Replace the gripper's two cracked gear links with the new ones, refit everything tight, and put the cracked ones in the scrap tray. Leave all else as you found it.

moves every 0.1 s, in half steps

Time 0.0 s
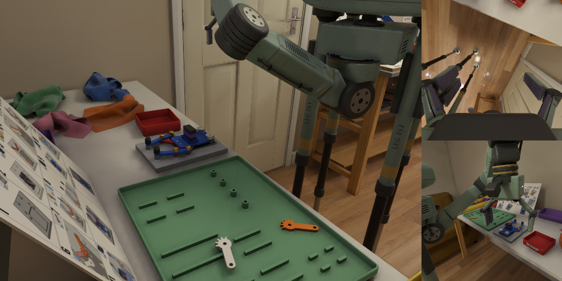C527 R513551522500600500424500565120e518527440

hold
R500502500
Re497496497
Re496490495
Re495484491
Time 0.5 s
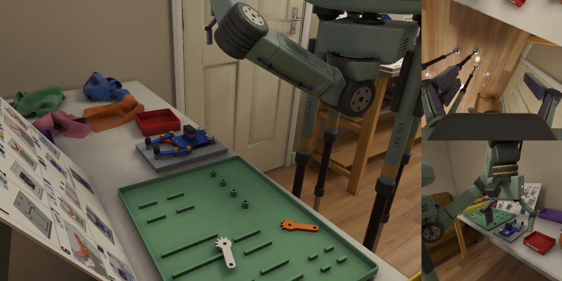C527 R513551522500600500424500565120e518526440

Re495482491
Re492480491
Re492480491
Re493482492
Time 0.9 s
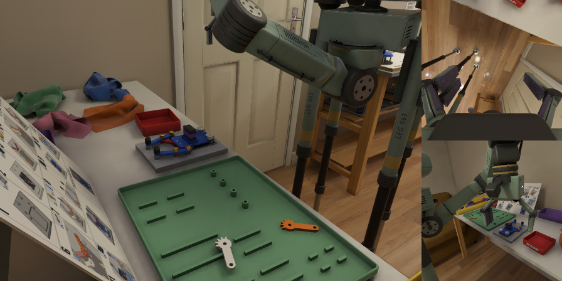C527 R513551522500600500424500564120e516522438

R500500500e495484494
Re496486495
R500498500
hold
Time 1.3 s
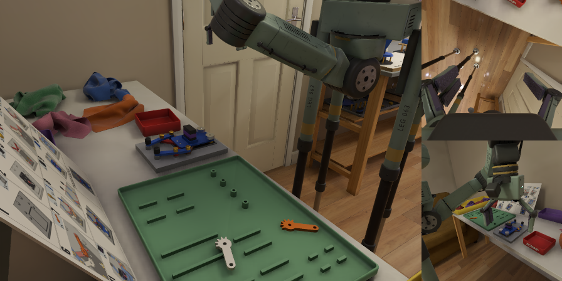C527 R513551522500600500424500565120e516520437

hold
hold
hold
R500498497500502500460
R499498490500508500460
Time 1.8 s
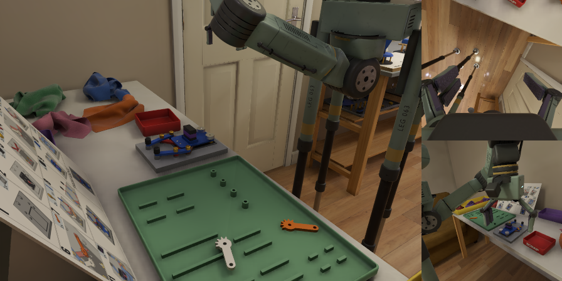C527 R513551522500600500424500565120e516520437

R496496471500518500460
R492496451500532500460
R489494430500546500460e524504436
R486494417500558500460e544486419
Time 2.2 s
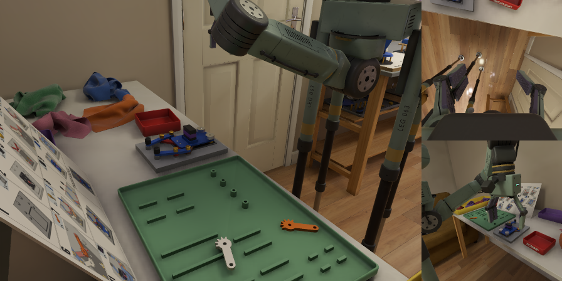C527 R511550513500600501439499580092e517522429

R485490404500566500460e553486414
R484492403499568498460e548504421
R485492401499568498460e553502424
R487494400498568501468e566494424
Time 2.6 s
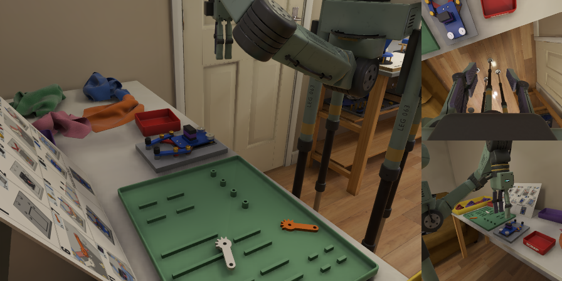C527 R508549493500600501483499599056e528522411

R487502397498568501500e575492424
R487516400497568500500e573502431
R486532406499570498500e565516438
R486544411500568500500e556530443
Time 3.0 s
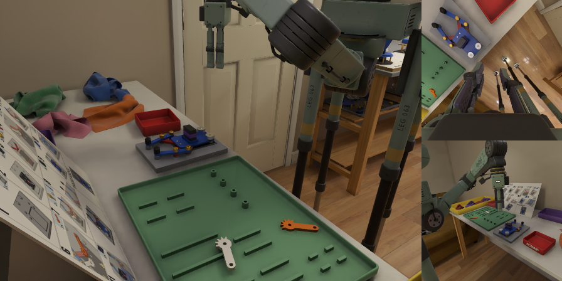C527 R505551472500600501532499595033e543523396

R486554417500564500500e554530450
R485560422498556501500e546542455
R491560441498540501500e535540467
R494560457498528501500e536522474
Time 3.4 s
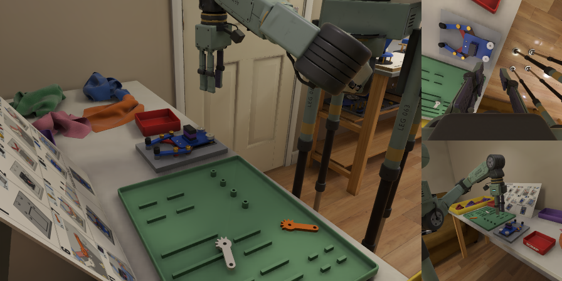C527 R503563456500600501566499576033e553531386

R502560477497514500500e528508483
R503558492
R504558499500502500500
R503554497
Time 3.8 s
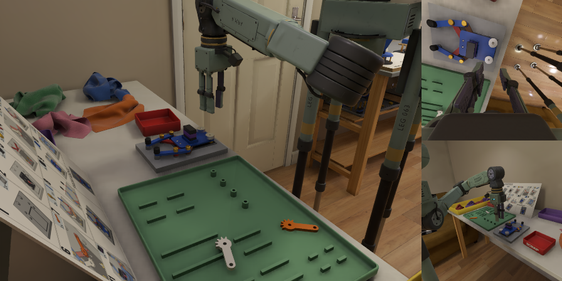C527 R503576453500600500571500571033e556535383

R502548499
R501538502
R498522501
R499510498
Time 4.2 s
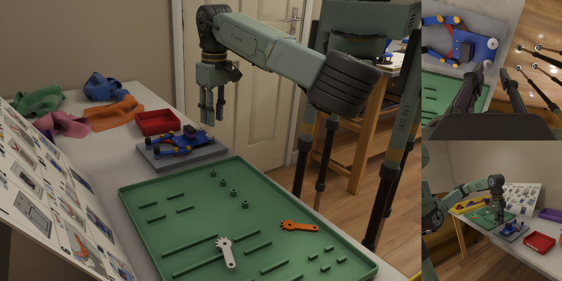C527 R503584453500600500571500571033e557539382

hold
hold
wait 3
R499500498500498500500
R497498500
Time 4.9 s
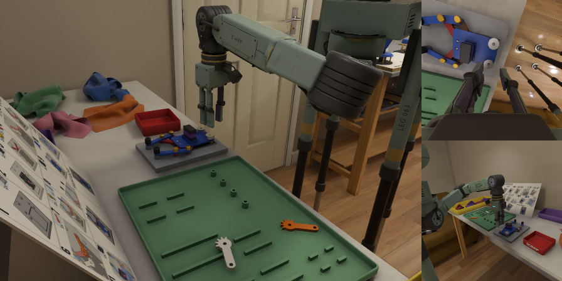C527 R503584453500600500570500571033e557540382

R493496498500496500500
R492494497500494500500
R492496497500494500500
R495498497500496500500
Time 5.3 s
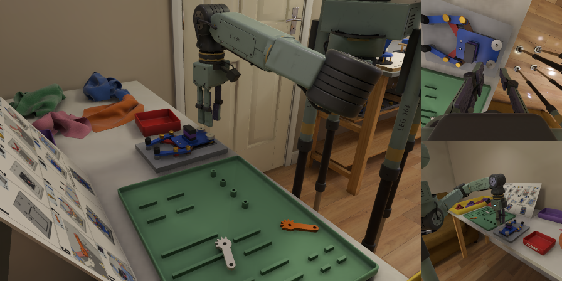C527 R501583452500600500568500574033e556539382

R496502498
hold
R499504498
R500506500
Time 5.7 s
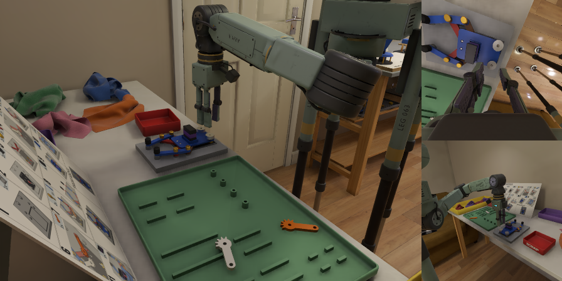C527 R501584452500600500567500574033e556539382

hold
R500502500
hold
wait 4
R500510500
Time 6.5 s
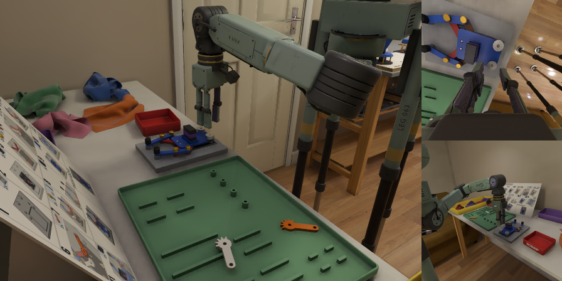C527 R501584452500600500567500574033e556540382

R500518503
R501524502
R500524500
R500526497
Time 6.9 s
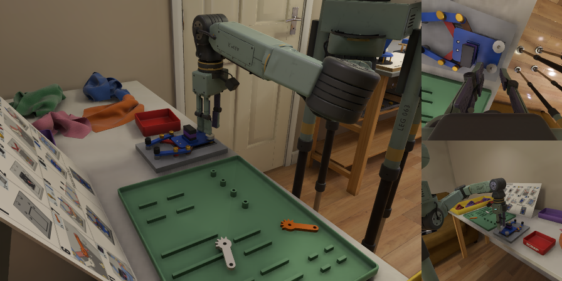C527 R501589452500600500567500574033e556542382

R502526499
R502524499
R502520499
R500516500
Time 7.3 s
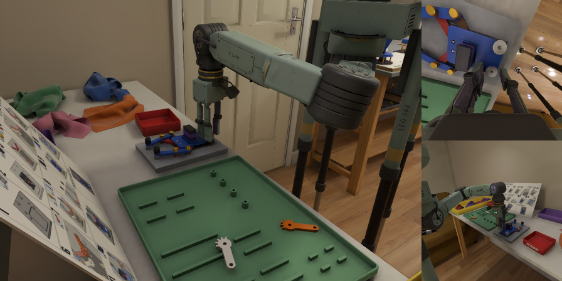C527 R501594452500600500567500574033e557544381

R498510501
R498506501
hold
hold
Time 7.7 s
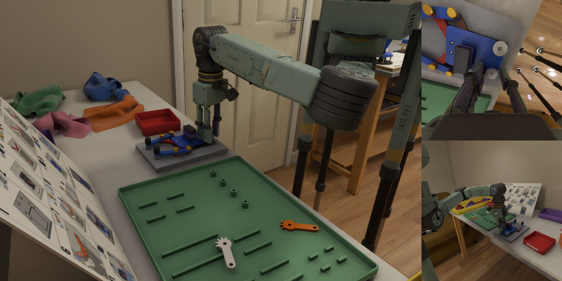C527 R501595452500600500567500574033e556545381

R500500500500500500481
R502498499
hold
hold
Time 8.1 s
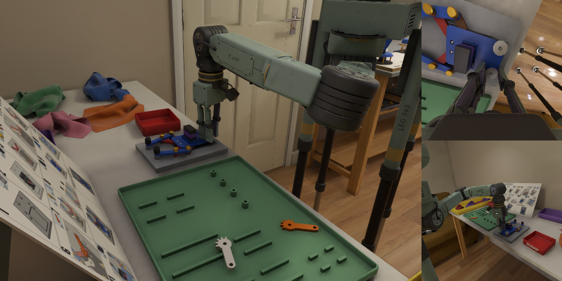C527 R501595452500600500567500574023e557545381

hold
hold
hold
hold
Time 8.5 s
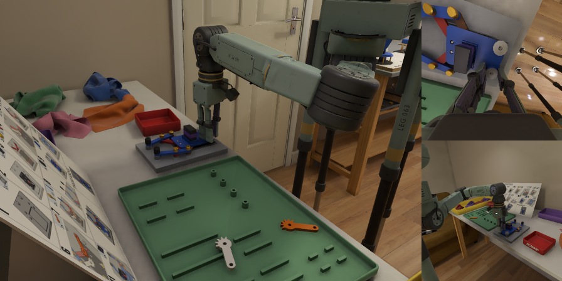C527 R501595452500600500567500574023e557545381

R500500500500492500500
R500498500500454500500
R500498500500410500500
R500498500500388500500
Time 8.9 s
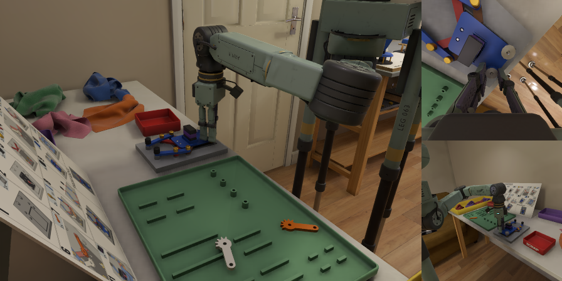C527 R501595452500600500531500595022e557543381

R500498500500386500500
R500498500500382500500
R500498500500384500500
R499498498500382500500
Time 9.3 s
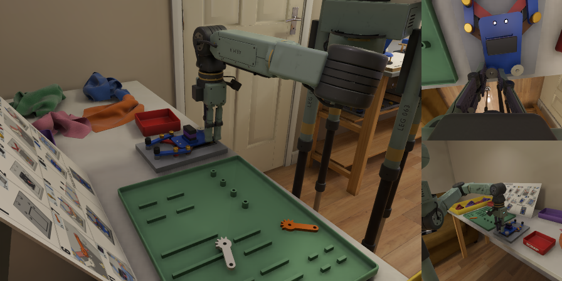C527 R501595452500600500450500587022e559536382

R499498498500382500500
R500498497500384500500e511456509
R500498497500384500500
R500498497499382498500e503486503
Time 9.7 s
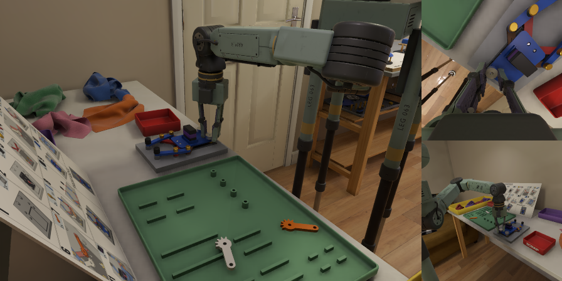C527 R501595452500600501402499522022e561528384

R502498496499382498500
R502498496499382498500e500502500
R502498496499382498500e502502499
R502498496499384498500
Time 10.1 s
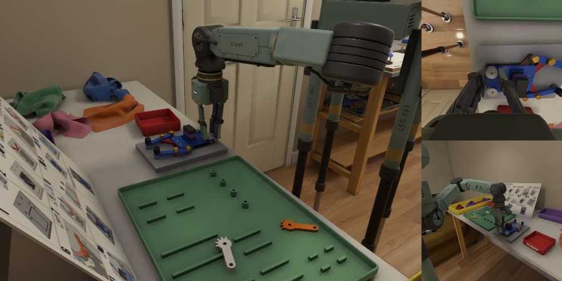C527 R501595452500600501418500442022e560528384

R503498495499384498500e502500499
R503498495499382498500e500500500
R503498497499384498500e499504498
R503498497499382498500e498500501
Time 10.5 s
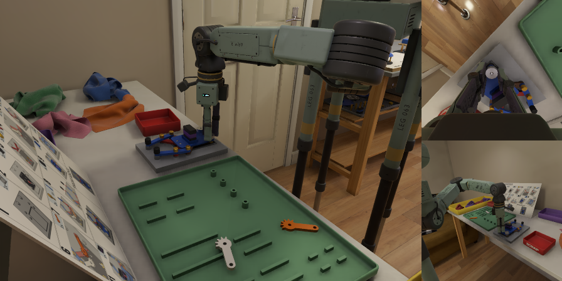C527 R501595452500600500488500401022e561527384

R504498499499384498500e501496502
R504498499499382498500e499506498
R504498499499384498500
R504498499500382500500e499506498
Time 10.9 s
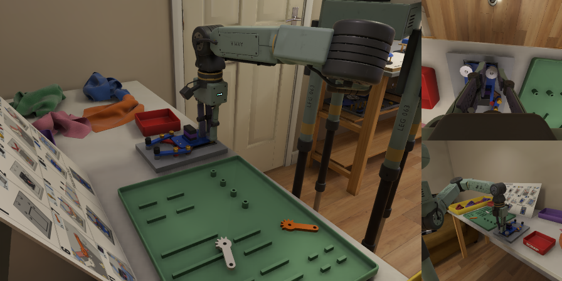C527 R501595452500600500566500425022e561527384

R504498502500384500500e502500499
R504498502500386500500e501494502
R504498502502382499500e501498502
R504498502502384499500e504492502
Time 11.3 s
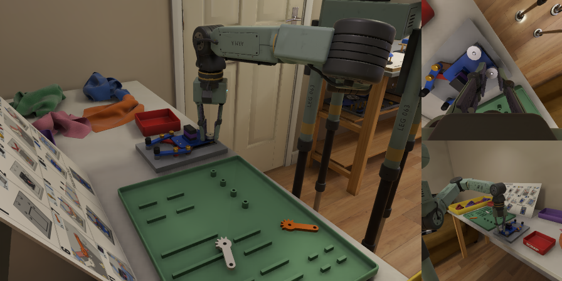C527 R501595452500600500600500499022e561527384

R503498503500392500500
R501498502500432500500
R501496502500474500500
hold
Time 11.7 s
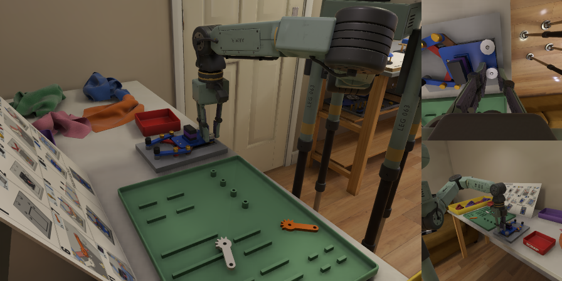C527 R501595452501600500592500539022e561523386

hold
R501498502501546502515e498524491
R500498500501594502511
R502498499502616499500
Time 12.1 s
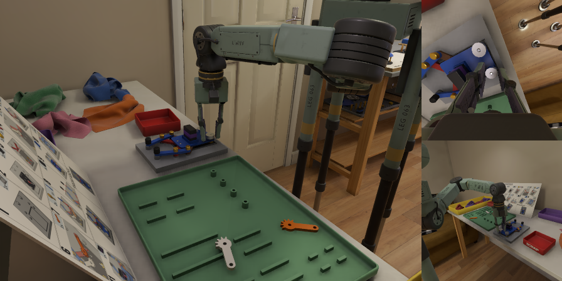C527 R501595452500600500600500498030e561526384

R502500499500618500500
R500502500500618500500e491544489
R500500500500616500500
R498500501500618500500
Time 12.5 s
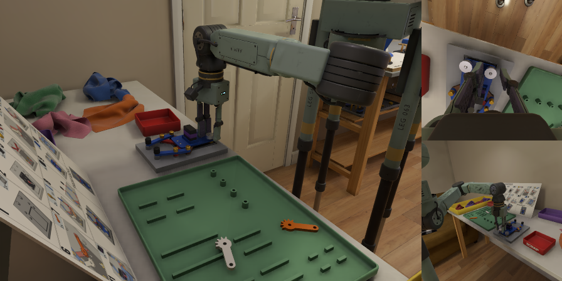C527 R501595452500600500565500424033e559535382

R498500501500616500500
R498500501500614500500e490534498
R499502498500616500500
R499502498500616500500
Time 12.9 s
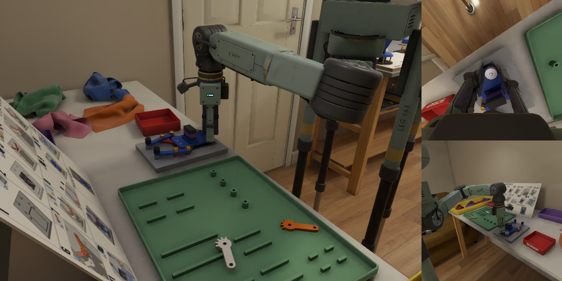C527 R501595452500600500488500401033e557542382

R502500499500618500500
R503500500500618500500e493532498
R500500500500616500500e496508501
R500500500500616500500e500490503
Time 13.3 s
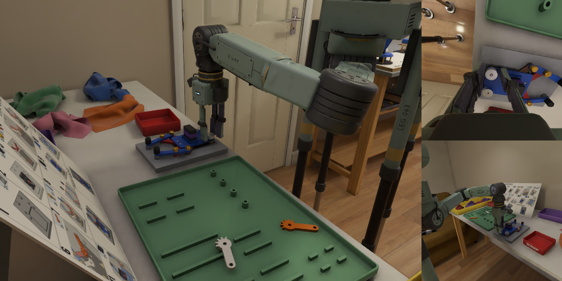C527 R501595452500600500418500442033e556547381

R501500502500616500500
R501500502500616500500
R500500500500618500500e503494497
R500500500500618500500
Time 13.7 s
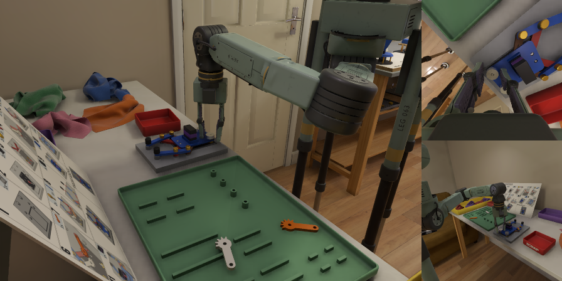C527 R501595452500600500402500522033e556546381

R500498500500616500500
R498500501500616500500e496510501
R498500501500618500500e503486500
R501500502500618500500
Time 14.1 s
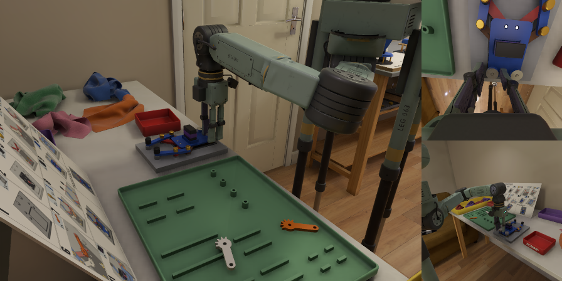C527 R501595452500600500451500587033e556546381

R500500500500616500500
R500500500502616499500e500500500
R501500502500616500500e504486499
R501500502500618500500
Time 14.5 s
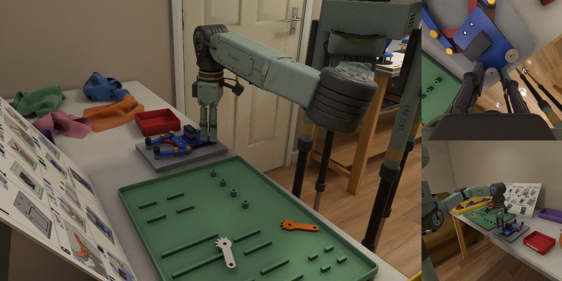C527 R501595452500600500531500595033e556546381

R500502500500608500500
R499502498500570500500
R500500500500522500485
R500498500500458500500
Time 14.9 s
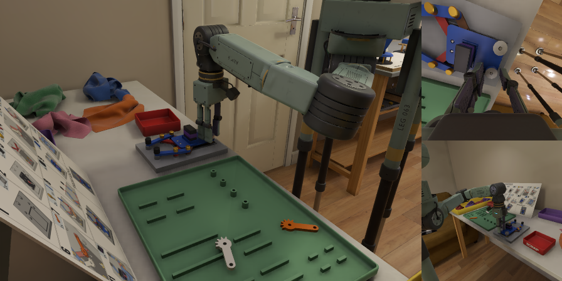C527 R501595452500600500564500577030e556549381

R499498498500410500500
R499500498500388500500
R499500498500382500492
R499500498500382500500
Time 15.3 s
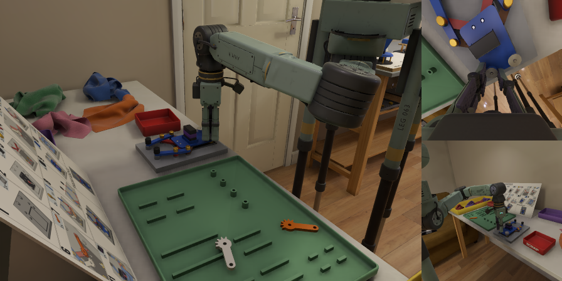C527 R501595452500600500491500600022e557544381

R500500497500382500500
R500500497500382500504
R500500497499384498500
R500500497499386498500
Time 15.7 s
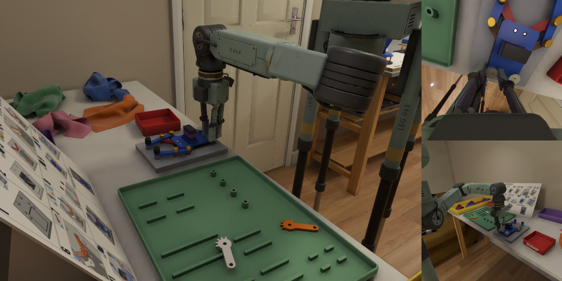C527 R501595452500600500420500560022e558537382

R502500496500386500500
R502500496500382500500
R502500496499382498500
R503500497497382497500
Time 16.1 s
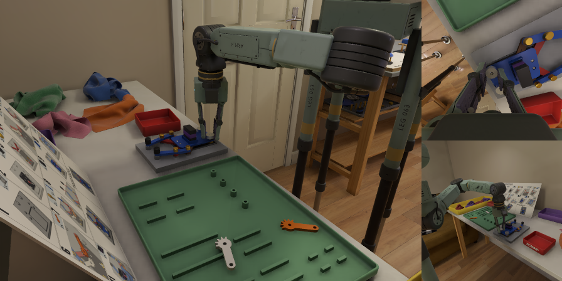C527 R501595452499600501402500480022e560529383

R503500497499382498500e501488504
R505500496499386498500
R505500496499384498500e500508497
R505500496499382498500e500502500
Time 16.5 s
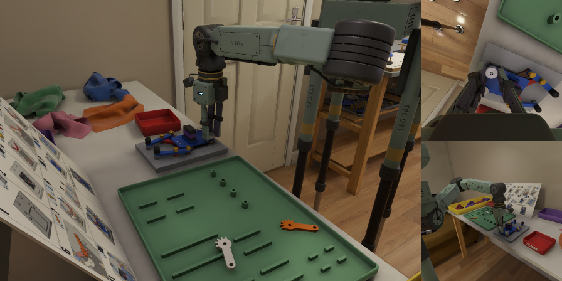C527 R501595452499600500448500415022e561527384

R503500497499384498500e499504498
R505500496499382498500e500500500
R506500498500384497500
R506500498500384497500e502500499
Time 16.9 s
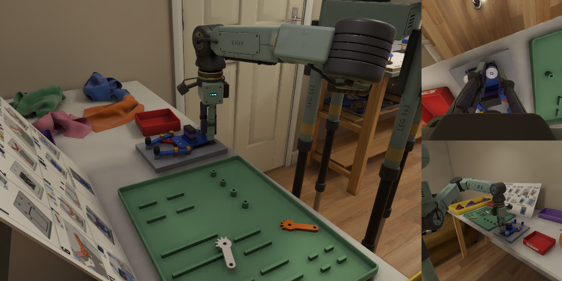C527 R501595452500600500530500405022e561526384

R506500498499384498500e502500499
R507500499499386498500e500504497
R507500499499382498500e502502499
R506498500500382497500e501494502
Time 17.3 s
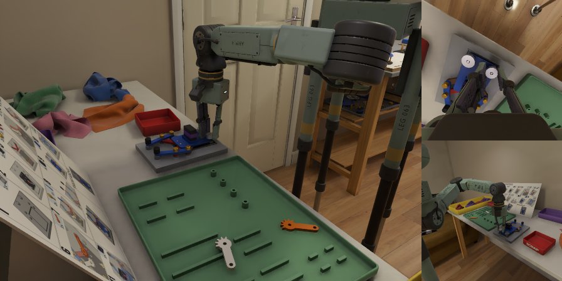C527 R501595452500600500591500457022e561527384

R506498500502384499500e500504500
R504498502500382500500
R504498502500394500500e504478507
R504498502500432500500
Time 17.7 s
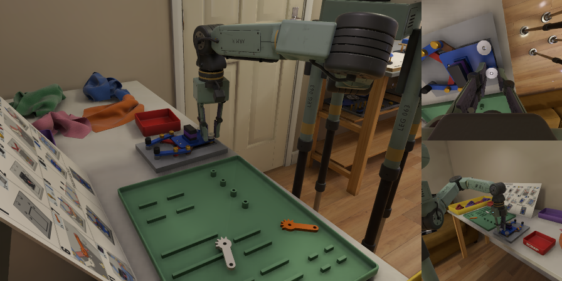C527 R501595452500600500594500534022e561525385

R503498500502472499500
hold
hold
R500500500500500500500
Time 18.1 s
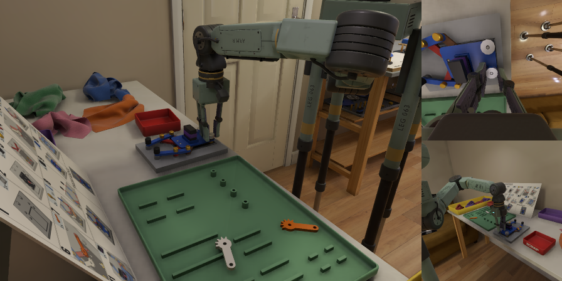C527 R501594452500600500592500539022e562524385

hold
hold
hold
R500500500500548500515
R501500502500594500511
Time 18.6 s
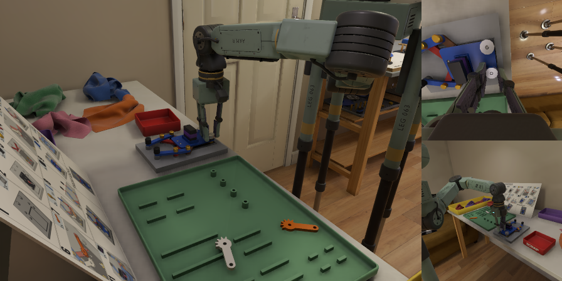C527 R501594452500600500596500528024e561525385

R501500502500614500500
R501500502500616500500e489544491
R500500500500616500500
R499500498500618500500
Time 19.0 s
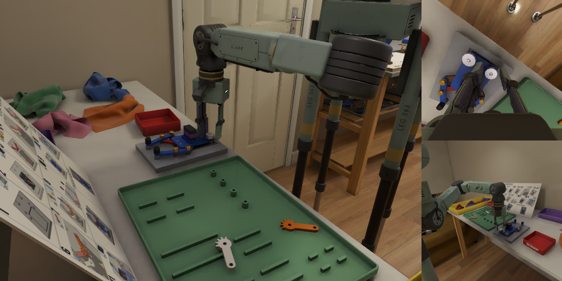C527 R501594452500600501586500448033e560533382

R499500498498616501500
R497500500498618501500
R500502500500616500500e487540498
R500502500499614498500
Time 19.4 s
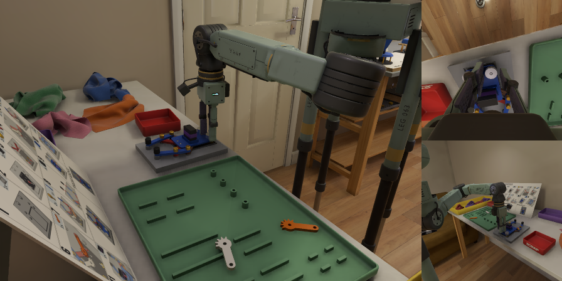C527 R501594452500600500519500402033e558541382

R500500500500616500500
R500500500500618500500
R500500500500618500500
R498500501500616500500e498496501
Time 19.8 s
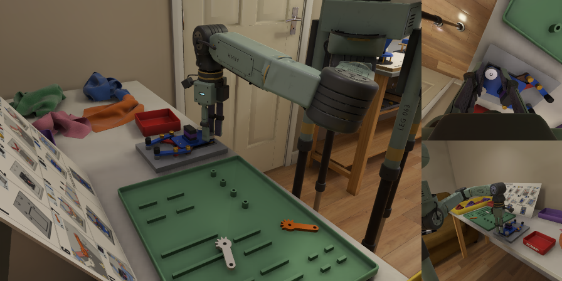C527 R501595452500600500439500420033e556546381

R498500501500614500500
R500498500500618500500
R501500502500618500500e497510500
R500500500500618500500e504486499
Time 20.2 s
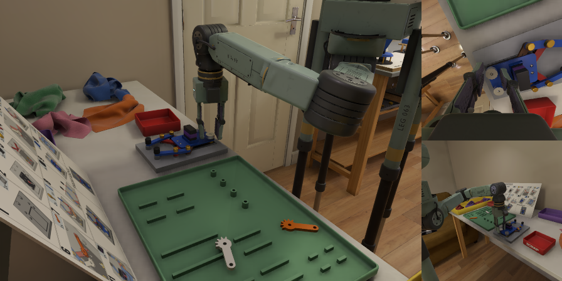C527 R501594452500600500400500491033e556547381

R501500502500616500500
R501500502500616500500
R501502502500616500500e498502501
R500500500500616500500e504488499
